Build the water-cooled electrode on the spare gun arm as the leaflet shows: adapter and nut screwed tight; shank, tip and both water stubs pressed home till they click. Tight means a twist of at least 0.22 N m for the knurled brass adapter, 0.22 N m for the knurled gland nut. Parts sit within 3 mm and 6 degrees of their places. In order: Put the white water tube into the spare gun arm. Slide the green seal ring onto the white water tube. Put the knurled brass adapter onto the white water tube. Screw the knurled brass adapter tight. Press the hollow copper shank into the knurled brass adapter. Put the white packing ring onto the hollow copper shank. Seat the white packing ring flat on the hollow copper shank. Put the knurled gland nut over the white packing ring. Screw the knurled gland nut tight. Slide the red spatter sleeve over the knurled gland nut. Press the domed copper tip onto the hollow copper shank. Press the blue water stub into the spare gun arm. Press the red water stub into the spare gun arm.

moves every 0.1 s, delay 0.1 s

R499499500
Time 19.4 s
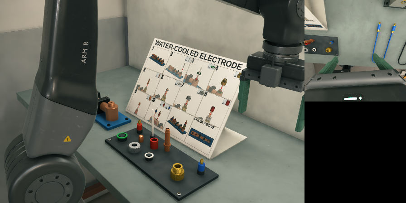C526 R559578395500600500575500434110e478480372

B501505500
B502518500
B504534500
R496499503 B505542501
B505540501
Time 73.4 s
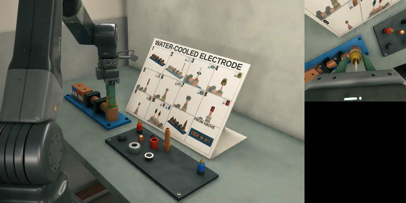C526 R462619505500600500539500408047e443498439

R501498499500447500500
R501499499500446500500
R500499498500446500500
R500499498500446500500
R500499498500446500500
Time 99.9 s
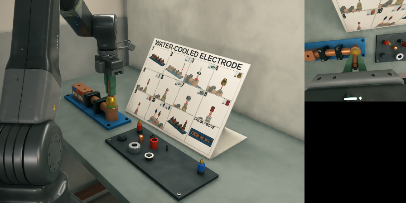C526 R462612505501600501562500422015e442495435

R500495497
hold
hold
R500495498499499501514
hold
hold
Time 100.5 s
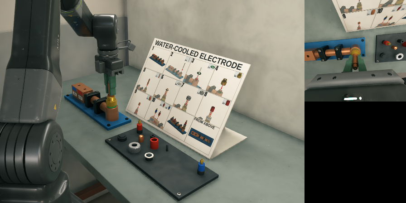C526 R462612505501600500563500422015e442495435

hold
R500497498
hold
hold
hold
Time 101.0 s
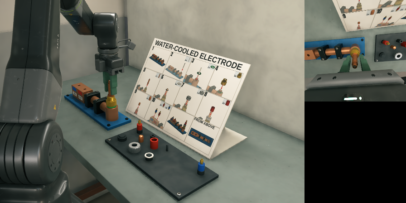C526 R463611505500600499563499422029e442495435

R501486499
R501471500500500500513
R502461499
R503460495
R508472485
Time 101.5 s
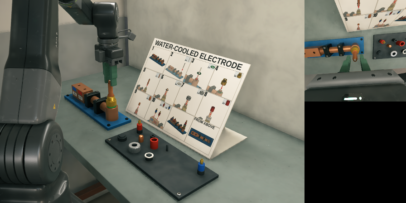C526 R463600505500600499563499422029e442492430

R513490474
R518506463
R523515455
R524518452
R522519454
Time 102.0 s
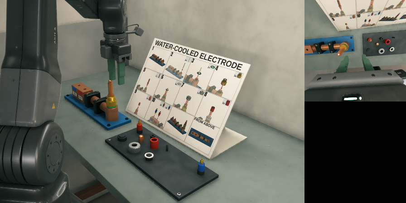C526 R471597490500600499563500422042e445486418

R521520454
R522522454
R523521455
R522519456
R522519455
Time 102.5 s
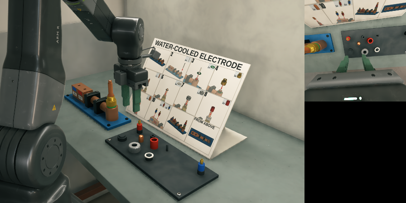C526 R484609465500600500563500422042e450483411

R521521456
R518525462
R514529469
R509528482
R504524493
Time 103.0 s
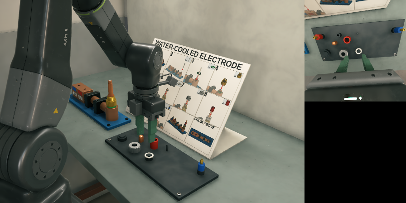C526 R495622444500600500563500422042e459485411

R500513499
R499504499
hold
hold
R500499500
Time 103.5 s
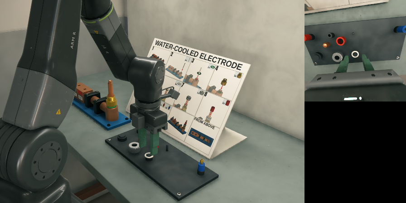C526 R496628442500600499563499422042e463488416

hold
R500503500
R502509501
R503513501
R502513500
R500509499
hold
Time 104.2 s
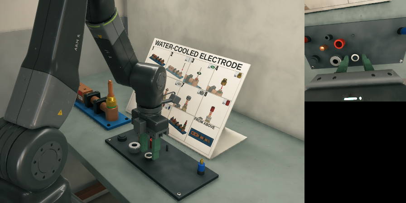C526 R497633443500600499563499422042e466491421

hold
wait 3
R499500500
hold
hold
hold
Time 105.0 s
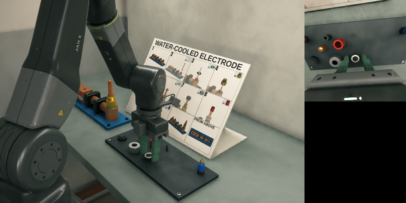C526 R497634443500600499563499422042e466491422

R500500499501500500460
R500500499501500500460
R500499499500500500460
R499499500
R499499500500500500464
hold
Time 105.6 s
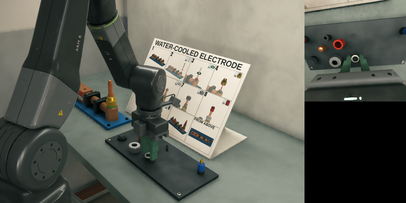C526 R497634443500600500563500422025e466491422

hold
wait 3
R499487500
R496473503
R490466514
R484466527
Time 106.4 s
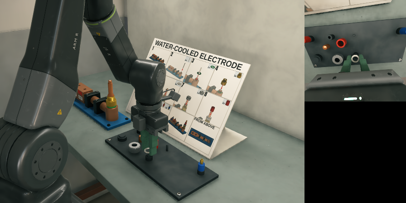C526 R496629443500600500563500422025e463488417

R479470537
R477476541
R476478542
R476476542
R477476544
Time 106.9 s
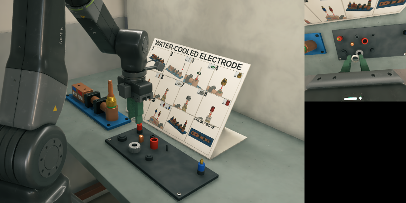C526 R485613463501600499563499422025e452484413

R477477545
R477478544
R477478543
R479477543
R481477542
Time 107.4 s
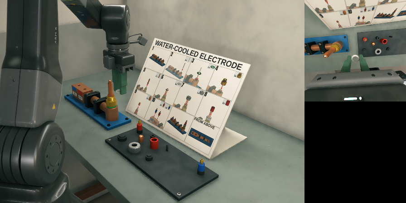C526 R472600487500600499563499422025e445486418

R482485537
R485496529
R491508517
R496515506
R499511500
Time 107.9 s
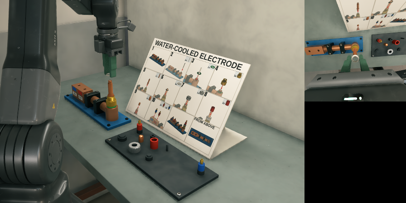C526 R463596505500600499563499422025e442491428

hold
hold
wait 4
R501499498
hold
hold
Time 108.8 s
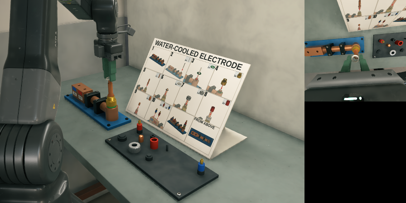C526 R462599506500600500563500422025e442491429

hold
R500505498
R500509497
R500506497
R500501498
hold
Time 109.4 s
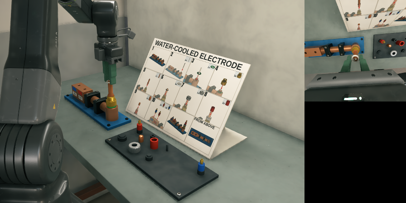C526 R462602505500600500563500422025e442492430

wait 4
R501500498
R502501498
R501503498
R500503498
R500502499
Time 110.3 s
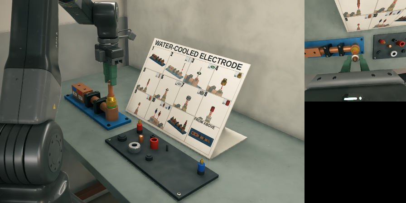C526 R463602505500600500563500422025e442492431

hold
hold
R500501498503500495500
R501499498507500491500
R501498498509500489500
R501497499508500489500
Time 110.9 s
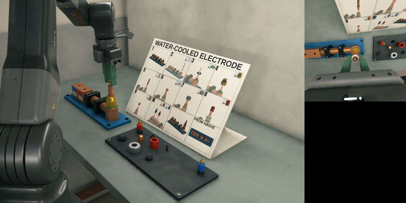C526 R463602505507600505563500422025e441491428

R501497499508500489500
R500497500508500490500
R500497499506500494500
R500498499
hold
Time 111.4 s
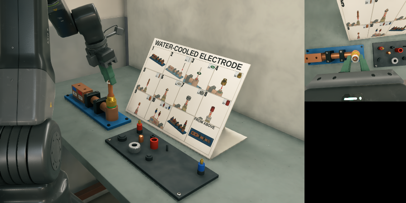C526 R463601505524595519563500422025e437488423

hold
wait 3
R501501499
R501503499
R500504499
R500505499
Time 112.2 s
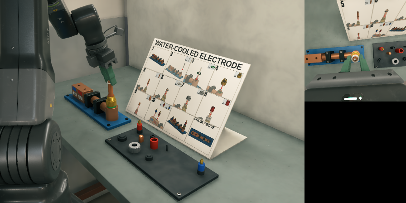C526 R463602505524595519563500422025e437488423

hold
R500503498
hold
hold
R500512498
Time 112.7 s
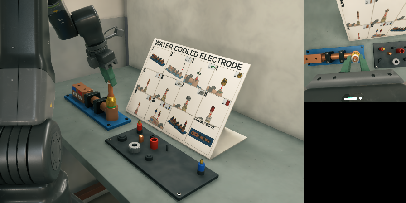C526 R463602505524595520563500422025e437488424

R501522498
R500528498
R501528498
R501523498
hold
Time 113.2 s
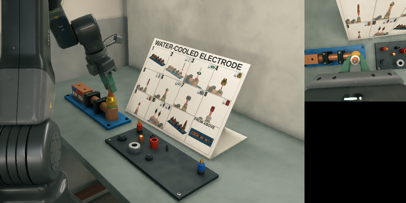C526 R463609505525595520563500422026e437490428

hold
hold
R502510498498500501514
R502510498498500501513
hold
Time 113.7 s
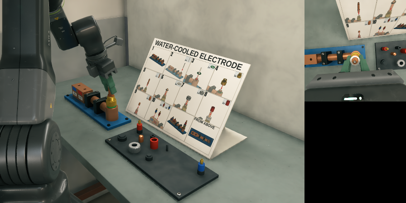C526 R463610505524595520563500422025e437491429

hold
R501505500
hold
hold
hold
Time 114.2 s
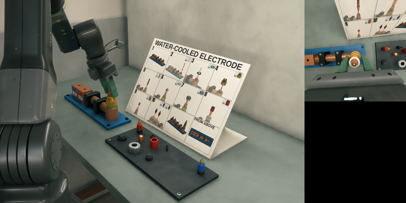C526 R463613505524595518563499422038e437492430

hold
R500486499
R500471499500500501514
R499459499499500502500
R500455498498500502500
R503464492497500503500
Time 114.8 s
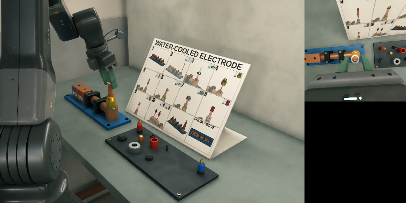C526 R463602505522596518563500422038e437488424

R507479483497500504500
R513500471497500504500
R517516461496500504500
R518523457496500505500
R519525456496501505500
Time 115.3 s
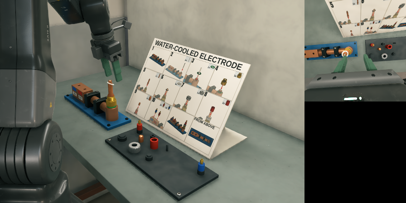C526 R468595494516598512563500422052e441484414

R519526454496501505500
R519527454496500505500
R519528454496500505500
R519528455496500504500
R517528458496500504500
